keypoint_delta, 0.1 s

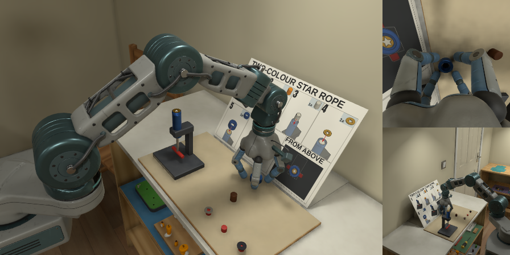R 190 631 693, 0 100 0, -96 0 26, 49, tips 0 -34 158, 36 0 158, 0 34 158, -35 0 158. Camera 1440, 0 55 83, 100 0 0

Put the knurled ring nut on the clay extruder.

R500500500496499501505499499t500500500i497500499m500499499r502500499
